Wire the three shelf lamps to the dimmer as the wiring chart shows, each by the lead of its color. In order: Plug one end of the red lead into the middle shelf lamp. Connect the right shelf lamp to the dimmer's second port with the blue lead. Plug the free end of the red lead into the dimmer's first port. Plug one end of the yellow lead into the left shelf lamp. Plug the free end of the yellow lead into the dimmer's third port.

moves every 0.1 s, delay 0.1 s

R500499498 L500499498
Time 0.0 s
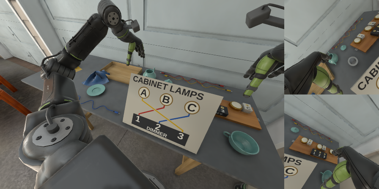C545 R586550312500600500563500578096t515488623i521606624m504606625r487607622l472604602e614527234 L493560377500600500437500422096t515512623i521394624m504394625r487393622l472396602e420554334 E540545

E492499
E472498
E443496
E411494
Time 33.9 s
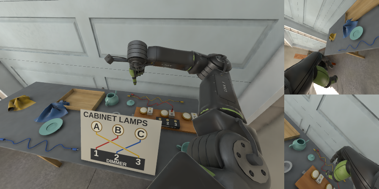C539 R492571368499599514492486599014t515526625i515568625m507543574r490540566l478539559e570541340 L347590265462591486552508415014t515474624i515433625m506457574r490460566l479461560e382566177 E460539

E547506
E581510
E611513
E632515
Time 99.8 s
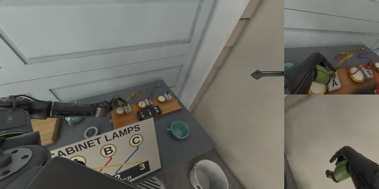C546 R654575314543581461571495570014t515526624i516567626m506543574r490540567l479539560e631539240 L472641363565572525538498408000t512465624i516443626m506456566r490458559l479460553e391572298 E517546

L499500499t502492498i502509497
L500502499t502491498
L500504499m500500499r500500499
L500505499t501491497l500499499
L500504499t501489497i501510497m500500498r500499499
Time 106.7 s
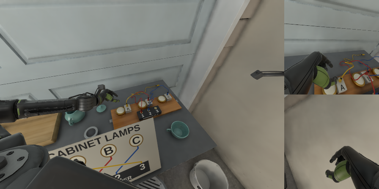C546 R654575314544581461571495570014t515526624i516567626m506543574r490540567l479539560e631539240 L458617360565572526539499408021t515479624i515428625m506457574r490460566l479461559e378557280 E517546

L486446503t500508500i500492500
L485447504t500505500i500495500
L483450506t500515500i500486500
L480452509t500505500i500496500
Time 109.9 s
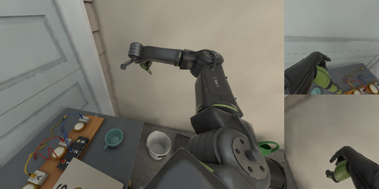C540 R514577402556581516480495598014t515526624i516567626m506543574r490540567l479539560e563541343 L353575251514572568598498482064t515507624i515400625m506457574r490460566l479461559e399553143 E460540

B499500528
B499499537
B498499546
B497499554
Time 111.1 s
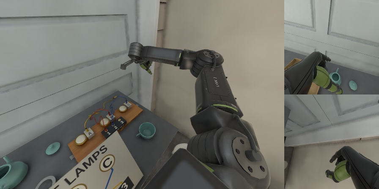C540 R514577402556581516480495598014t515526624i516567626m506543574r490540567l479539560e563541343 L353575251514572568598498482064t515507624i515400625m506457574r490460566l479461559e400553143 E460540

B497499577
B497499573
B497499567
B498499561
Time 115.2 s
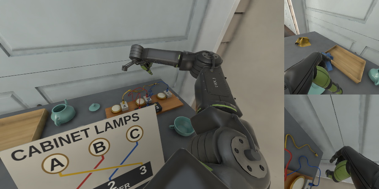C540 R516582408558580517479495598013t515527624i515567626m506543574r490540567l479539560e563543343 L353575251514572568598498482064t515507624i515400625m506457574r490460566l479461559e399554144 E460540

R517525535502498496500t500501500i500499500
R518526536503498495500t500501500
R518528536503498495500
R518530536503498495500
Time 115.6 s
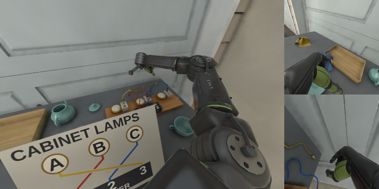C540 R523593423564575520477494597012t515528624i515566626m506543574r490540566l479539560e560548345 L353575251513572568598498482064t515507624i515400625m506457574r490460566l479461559e399554143 E460540

R516531535503498495500
R515533534503498495500
R514533531503498496500
R512532527502498497500
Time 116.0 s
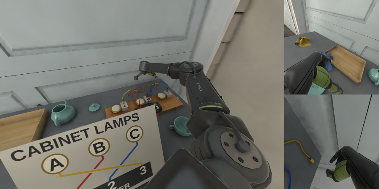C540 R530607438568569524474493596012t515528624i515566626m506543574r490540566l479539560e552555347 L353575251513572568598498482064t515507624i515400625m506457574r490460566l479461559e399554143 E460540

R509530519502498498500
R505527511502499499500
R503520505
R501513501
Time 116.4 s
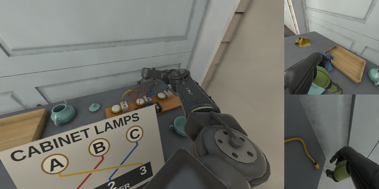C540 R533619444570567525473492596012t515528624i515566626m506543574r490540566l479539560e544563347 L353575251513572568598498482064t515507624i515400625m506457574r490460566l479461559e399554143 E460540

R501506500
hold
hold
hold
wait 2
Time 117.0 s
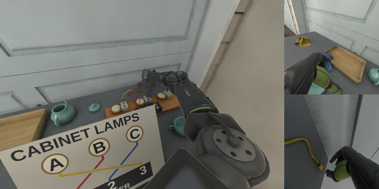C540 R533621444570567526473491596012t515528624i515566626m506543574r490540566l479539560e543564347 L353575251513572568598498482064t515507624i515400625m506457574r490460566l479461559e399554143 E460540

R500498500
hold
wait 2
R500503497
R499507495
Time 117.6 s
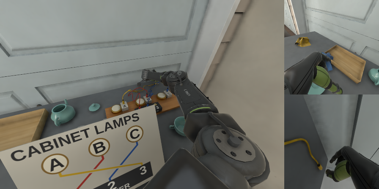C540 R532621444569567526473491596012t515528624i515566626m506543574r490540566l479539560e543564347 L353575251513572568598498482064t515507624i515400625m506457574r490460566l479461559e399554143 E460540

R499511494
R498514493
R498514494
R499511496
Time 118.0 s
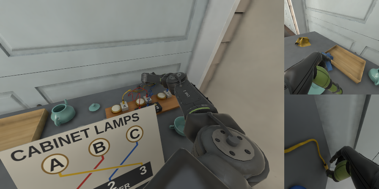C540 R532627442570567526473491596012t515528624i515566626m506543574r490540566l479539560e543566347 L353575251513572568598498482064t515507624i515400625m506457574r490460566l479461559e399554143 E460540

R500507498
R501505499
hold
Rt504499500
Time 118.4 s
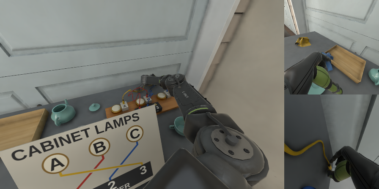C540 R531629442570567526473491596011t512529624i515566626m506543574r490540566l479539560e542568347 L353575251514572568598498482064t515507624i515400625m506457574r490460566l479461559e399554144 E460540

R502503500500499500500t505499501
Rt506499501
R503502500
Rt506504501i501493500
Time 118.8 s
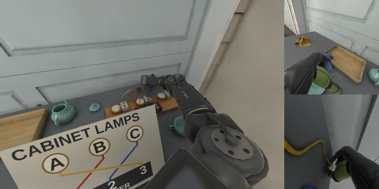C540 R531629442570566527472491596010t512529624i515566626m506543574r490540566l479539560e543567347 L353575251514572568598498482064t515507624i515400625m506457574r490460566l479461559e399554144 E460540

Rt504504500
Rt504506500i501492499
Rt503506500i500492500
Rt503506500
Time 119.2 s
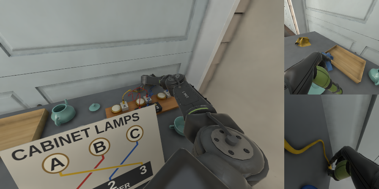C540 R531629442570566527472491596003t512533625i516559627m506543575r490540566l479539560e543567347 L353575251514572568598498482064t515507624i515400625m506457574r490460566l479461559e399554144 E460540

Rt503506500i501492499
Rt503505499i501492498m500500499l500500499
Rt504509497i502488496m500500497r500501498l500500498
Rt505514495i503484494r500500497l501500497
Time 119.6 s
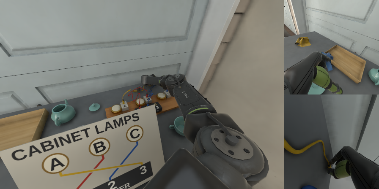C540 R531629442570566527472491596001t512534625i516556627m506543573r490540565l478539559e543567347 L353575251514572568598498482064t515507624i515400625m506457574r490460566l479461559e399554144 E460540

R502503500m500500497r500500497
Rt504513496m500500497r500500497l501501497
Rm500500497r500500497
R502504500
R502506500t503512496m500500497r500500497l500500498
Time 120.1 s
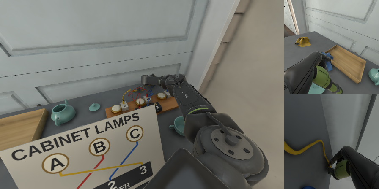C540 R531629442570566527472491595000t513535624i516556626m506543569r490540561l479540555e542568347 L353575251514572568598498482064t515507624i515400625m506457574r490460566l479461559e399554144 E460540

R502507499
R503507499m500500497r500501497l500500498
R503506500
R503502500m500500497l500501498
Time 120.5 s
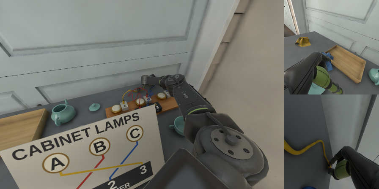C540 R531629443570566527472490595000t512535624i516556626m506544565r491541557l479540553e542568347 L353575251514572568598498482064t515507624i515400625m506457574r490460566l479461559e399554144 E460540

R503497500m500501498r499501499
R503487501
R504476502t503511497i502487495m500501499r499501499l500501499
R505467500499501503500t503507498i501491497r500502499l500501500
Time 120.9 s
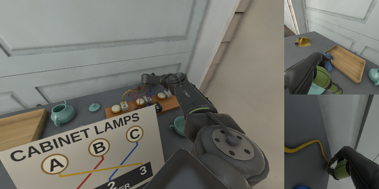C540 R532624442570567527472491596001t513534624i517555626m506545563r490542556l478541551e545564346 L353575251514572568598498482064t515507624i515400625m506457574r490460566l479461559e399554143 E460540

R506463497498500505500t502506499i500493498m500500501r500501501l500500501
R507461494498500506500t502507498m500500502r500500502l501499502
R508463492498500507500m500499503
R506471493498500506500r500499501
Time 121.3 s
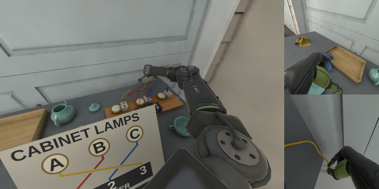C540 R534608440564573525473491596001t513534624i516556627m506544565r490542558l479541553e556555346 L353575251513572568598498482064t515507624i515400625m506457574r490460566l479461559e399554143 E460540

R504480495499500504500t502508498i502491497m500500501
R501490498t501507498i501492497
R500496499
hold
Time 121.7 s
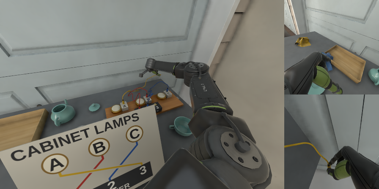C540 R535603439561576524473491596001t513534624i516556626m506544566r490542558l479541553e559553345 L353575251513572568598498482064t515507624i515400625m506457574r490460566l479461559e399554143 E460540

Rr500500501l500500501
hold
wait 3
R503494494499500503500
R505489487498500506500
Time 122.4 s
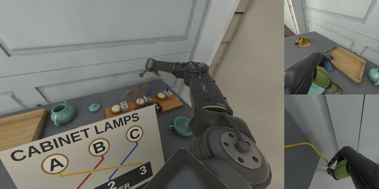C540 R535603439561576524473492596001t513534624i516556626m506544566r490542559l478541554e560553345 L353575251514572568598498482064t515507624i515400625m506457574r490460566l479461559e399554143 E460540

R508483477497500511500t501508498
R509479469496500515500 L501499499
R510477465495500517500
R509479465494500518500t502509498i502490497r500500499l501500499
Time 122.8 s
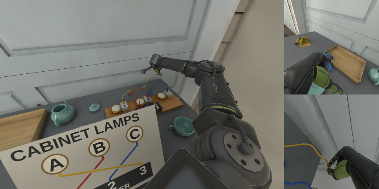C540 R538596429546586520474491596001t513534624i516556626m506544566r490542559l478541554e577550339 L353575251513572568598499482064t515507624i515400625m506457574r490460566l479461559e399554143 E460540

R506484466493500518500t502510497i502489496m500500499r500501498
R504490466494500518500t502512497i502488496m500500498l500501498
R502494467494500518500t502513496i502487495m500500498r500501498
R502496467494499519500t502514496i502486495m500500498
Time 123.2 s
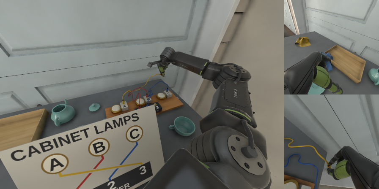C540 R539591414522597513476493597001t513534624i516555626m507545565r490542557l478541552e591553330 L352575251514572568598498482064t515507624i515400625m506457574r490460566l479461559e399554144 E460540

R501497468494499519500l500500499
R501497468494500518500
R500497468494500518500t502513496
R500498468494500519500e520514473
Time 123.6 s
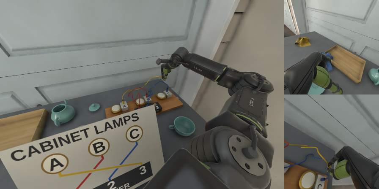C540 R538590400495600505477494597001t513534624i516555626m507545563r490543556l478542551e602556319 L352575251513572568598499482064t515507624i515400625m506457574r490460566l479461559e399554144 E460540

R500498467494500519500e520516472
R500498467494499519500e518517471
R497500469494499518500
R494504470494499518500
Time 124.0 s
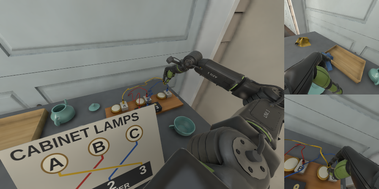C540 R537589385467594496478496597001t513534624i516555626m507545563r490543556l478542551e610563307 L352575251513572568598499482064t515507624i515400625m506457574r490460566l479461559e399554144 E460540

R490510471493500518500t502511497i502488496m500501499r500501499
R486515473493500518500t502513496i502487495
R483518475494500517500t502512497i502488496
R483519479495500515500t502511497i502489496
